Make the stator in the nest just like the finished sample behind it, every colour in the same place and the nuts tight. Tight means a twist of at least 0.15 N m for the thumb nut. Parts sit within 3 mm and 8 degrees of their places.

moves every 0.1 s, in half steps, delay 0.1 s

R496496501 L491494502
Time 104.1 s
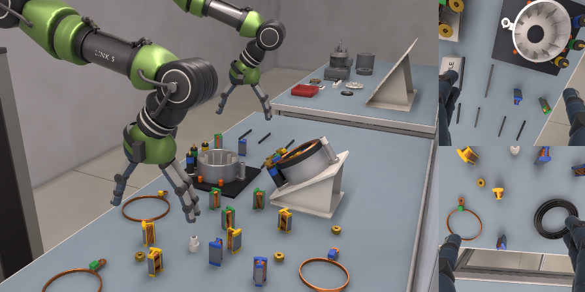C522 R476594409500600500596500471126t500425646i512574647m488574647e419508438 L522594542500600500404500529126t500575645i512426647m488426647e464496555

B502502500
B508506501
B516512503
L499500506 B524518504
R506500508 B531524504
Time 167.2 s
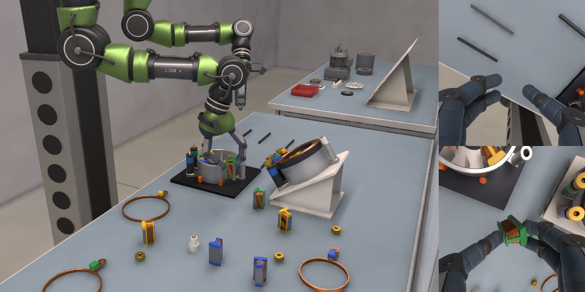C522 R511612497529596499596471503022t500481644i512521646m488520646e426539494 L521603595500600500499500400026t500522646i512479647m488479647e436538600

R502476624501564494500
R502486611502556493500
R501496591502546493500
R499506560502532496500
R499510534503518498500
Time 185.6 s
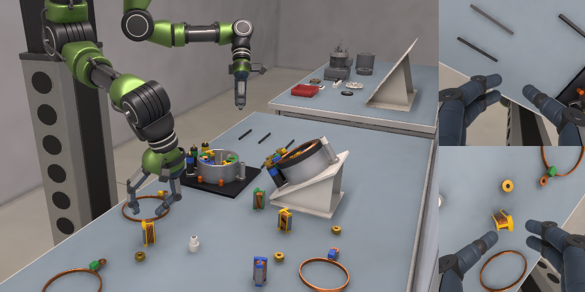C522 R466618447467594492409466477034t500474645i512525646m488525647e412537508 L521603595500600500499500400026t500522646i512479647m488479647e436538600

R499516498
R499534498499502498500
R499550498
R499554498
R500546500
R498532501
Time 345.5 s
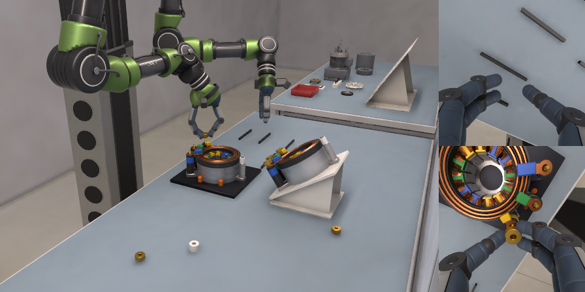C522 R493612547500600499400500491012t500485645i512514646m488513646e428547474 L544618604500600500499500400026t500522646i512479647m488479647e459553609

hold
R498500501
R500504500498498501500
R501506502
R501510502
R498512501
R498514501
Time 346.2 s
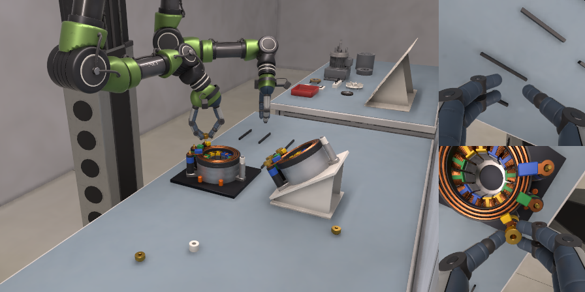C522 R493613547499600499400499490012t500485645i512514646m488513646e428547475 L544618604500600500499500400026t500522646i512479647m488479647e459553609

R497514500
R497514500
hold
hold
hold
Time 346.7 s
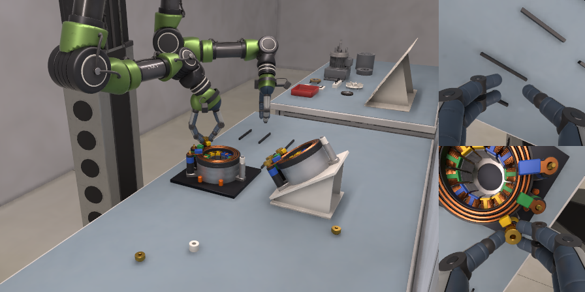C522 R493615547499600499400499490011t500485645i512514646m488512646e428547475 L544618604500600500499500400026t500522646i512479647m488479647e459553609

Rt500506498i500493498m500495498
Rt500502499i500498499m500499499
Rt500499500i500501500m500501500
Rt500498500i500502500m500502500
R500502500t500497500i500504500m500503500
Rm500503500
Rt500498500
Rt500499500i500502500m500503500
Rm500503501
R498496501
R498492501
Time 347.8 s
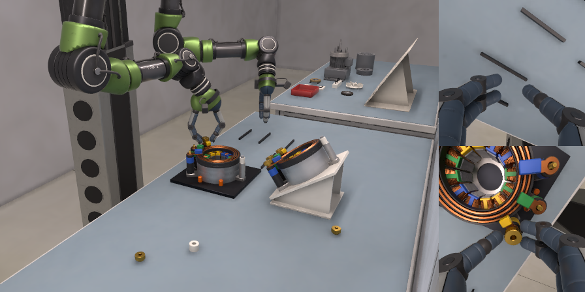C522 R493616547499600499400499490021t500480645i512519646m488518646e428547475 L544618604500600500499500400026t500522646i512479647m488479647e459553609

R499482498
R502474493498502501500t500497500i500503500m500503500
R514464476498508501500
R528460455496516501500
R546462423494526502500
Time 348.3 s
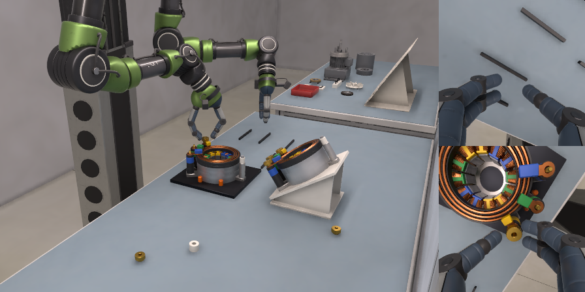C522 R494612546499600498400499492026t500478645i512521647m488521647e427547475 L544618604500600500499500400026t500522646i512479647m488479647e459553609

R562468395490534503500
R575480373487540503500
R582490363486542501500
R585500356486542501500
R582504353487542500500
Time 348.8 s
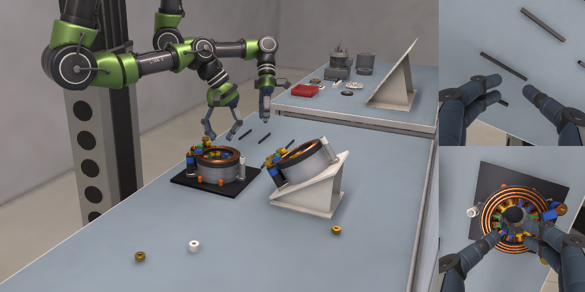C522 R507606525496600493401497515028t500477645i512522647m488522647e419548486 L543618604500600500499500400026t500522646i512479647m488479647e459553609

R585508353489540499500
R588514353492536499500
R593524360495532497500
R600532366496528495500
R608538373499526493500
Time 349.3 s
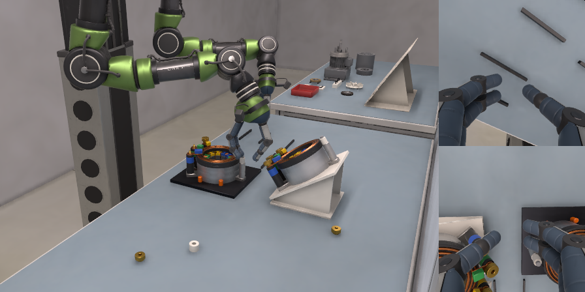C522 R525609496492599489409497541028t500477645i512522647m488522647e427552502 L544618604500600500499500400026t500522646i512479647m488479647e459553609

R616542379502524493500
R621546386505520491500
R625548390507518492500
R628548401508518491500
R628546411508516491500
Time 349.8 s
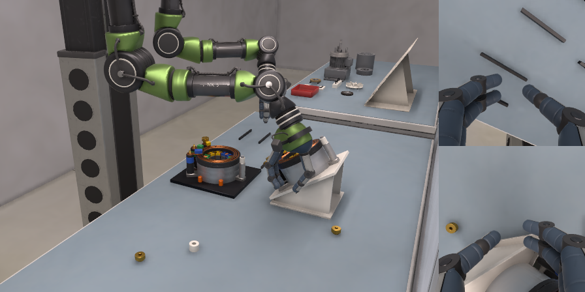C522 R548618471495600493417499555028t500477645i512522647m488522647e452554502 L544618604500600500499500400026t500522646i512479647m488479647e459553609

R617544432508514491500
R598540450507510492500
R567530472505506493500
R538520487
R516510498500502497500
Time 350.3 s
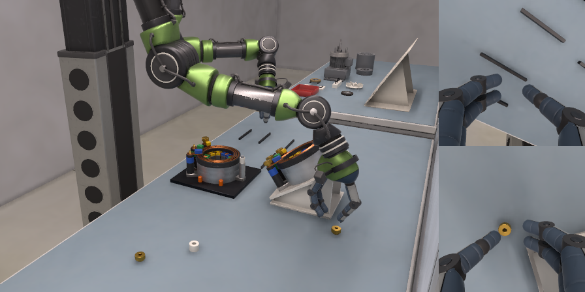C522 R570627457498600500422499563028t500477645i512522647m488522647e478548494 L544618604500600500499500400026t500522646i512479647m488479647e459553609

R506504501
hold
hold
hold
R498500501
R500514503
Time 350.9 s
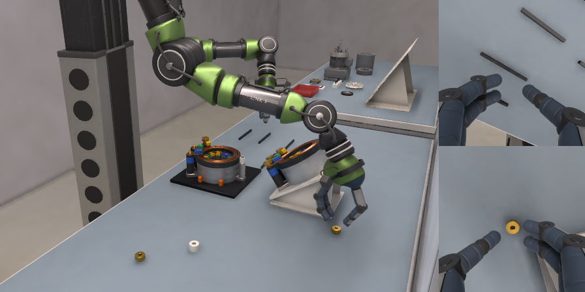C522 R573629457500600500423500564028t500477645i512522647m488522647e481547493 L544618604500600500499500400026t500522646i512479647m488479647e459553609

R498528504500498497500
R500534503
R500534503
R498528501
R498522501500500500500
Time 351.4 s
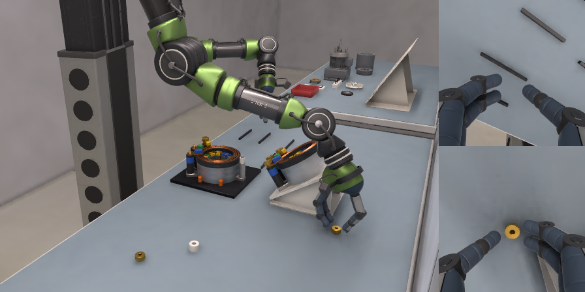C522 R573634457501600500422500563028t500477645i512522647m488522647e482546493 L544618604500600500499500400026t500522646i512479647m488479647e459553609

hold
hold
hold
Rt500503500i500496500m500496500
Rt500504500i500495500m500495500
Rt500504500
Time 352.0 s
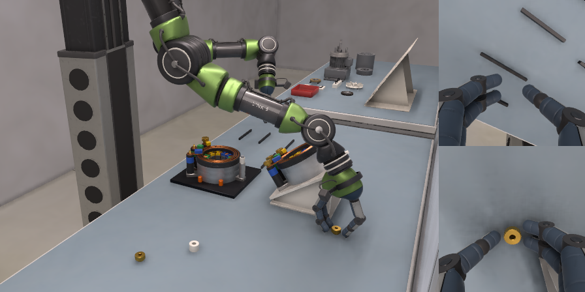C522 R573636457500600500422500563027t500478645i512522646m488521646e484546492 L544618604500600500499500400026t500522646i512479647m488479647e459553609

Rt500504500i500495500m500495500
Rt500504500i500495500m500495500
Rt500504500i500495500m500495500
Rt500502500i500495500m500495500
Ri500499499m500499499
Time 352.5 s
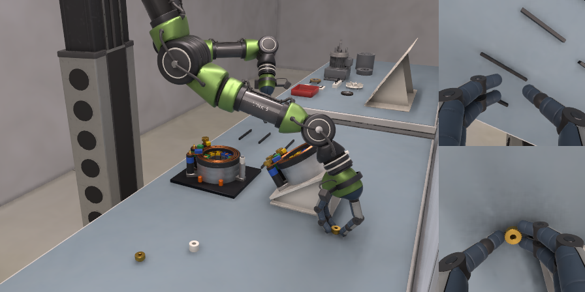C522 R573636457500600500422500563014t500483646i512515647m488515647e484546492 L544618604500600500499500400026t500522646i512479647m488479647e459553609

Rt500506498i500496498m500496498
Rt500510496i500493497m500493497
Rt500511495i500492497
Rt500510496m500492497
Ri500492497
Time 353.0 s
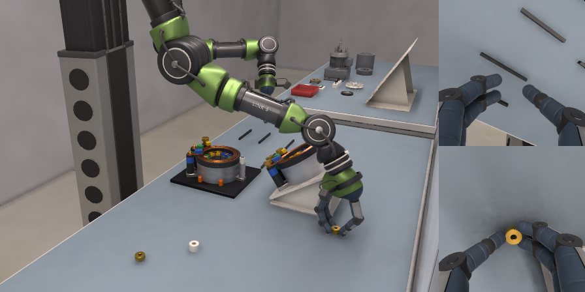C522 R573637457500600500422500563012t500485644i512514646m488514646e484546492 L544618604500600500499500400026t500522646i512479647m488479647e459553609

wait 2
R500496500
R500490500
R499476498
R493462501
R475452504500502500500
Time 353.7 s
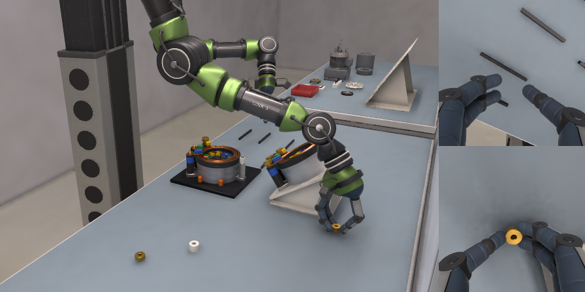C522 R573635457500600500422500563012t500485644i512514646m488514646e483546492 L544618604500600500499500400026t500522646i512479647m488479647e459553609

R455448511498504501500
R423448525497508502500
R396450542495510504500
R378454562495510504500
R369456576497512505500
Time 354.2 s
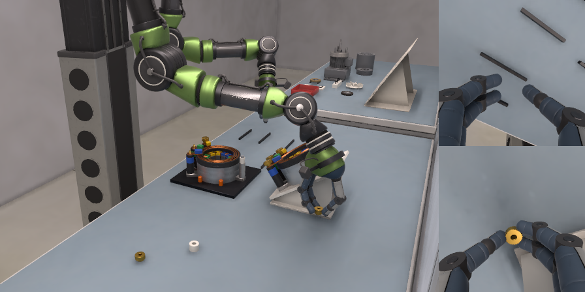C522 R561625462499600498425501566012t500485644i512514646m488514646e469551497 L544618604500600500499500400026t500522646i512479647m488479647e459553609

R368456588495514507500
R370458594495516507500
R374460598495516504500
R376462604495516504500t500508497i500490497m500494498
R378466607497518502500
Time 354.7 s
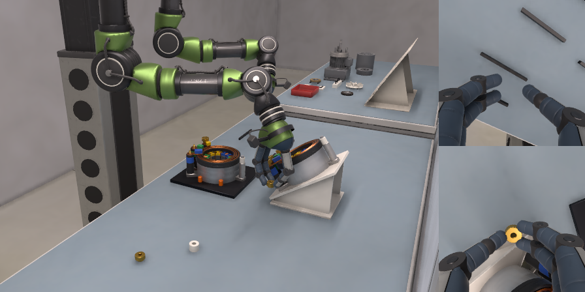C522 R534616480496600495432501573011t500485644i512515646m488512646e441554504 L544618604500600500499500400026t500522646i512479647m488479647e459553609

R381470610498518501500
R381474610500518500500
R382478612502518499500
R379480612505518496500
R378484610506516495500
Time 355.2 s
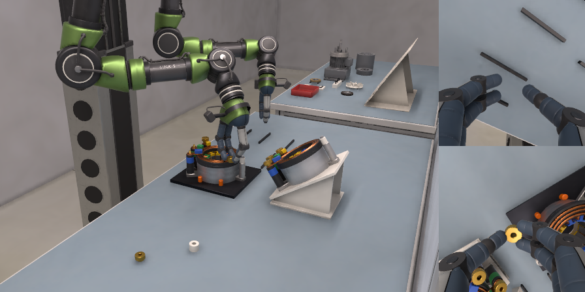C522 R510610503496600494442503581011t500485644i512515647m488512646e421550496 L544618604500600500499500400026t500522646i512479647m488479647e459553609

R379488604508514497500
R384494598509512495500
R401506581509512498500
R421516561506508498500
R449520538
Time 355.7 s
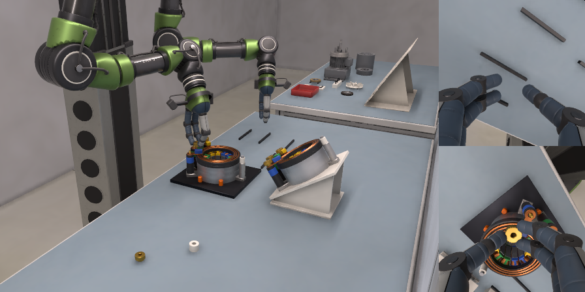C522 R487609523500600499450501586011t500485644i512515647m488512646e421546476 L543618604500600500499500400026t500522646i512479647m488479647e459553609

R472518522503502500500
R487512510
hold
Ri500489496m500496499
hold
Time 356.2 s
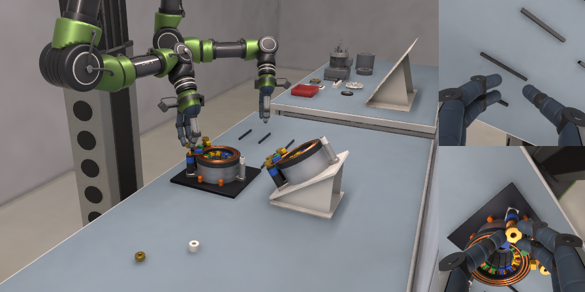C522 R483611527500600500451500587011t500485644i512515647m488512646e426545471 L544618604500600500499500400026t500522646i512479647m488479647e459553609

hold
R501502502
R506504501501502502500
R506506501
R503510500
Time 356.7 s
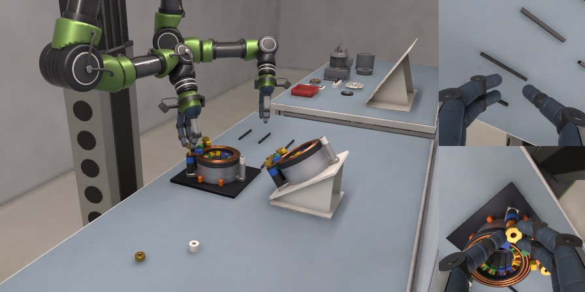C522 R483612527500600501451499587011t500485644i512515647m488512646e425546472 L544618604500600500499500400026t500522646i512479647m488479647e459553609

R501512502
R500514500
R500514500
R498514501
hold
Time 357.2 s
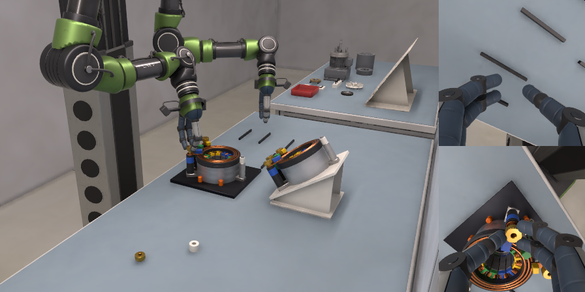C522 R483614527499600501451499587011t500485644i512515647m488512646e425546473 L543618604500600500499500400026t500522646i512479647m488479647e459553609

R501496502
hold
R501494502
hold
hold
hold
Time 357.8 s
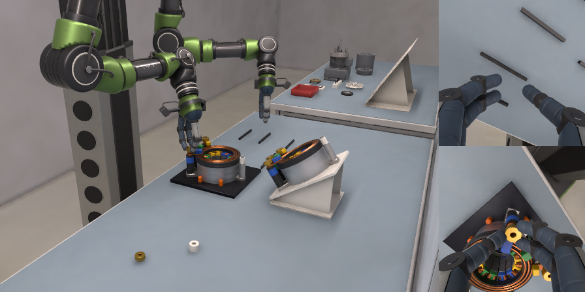C522 R483615527499600501451499587011t500485645i512515647m488511646e425546473 L543618604500600500499500400026t500522646i512479647m488479647e459553609

R501498502
R500502500
R500506500
hold
hold
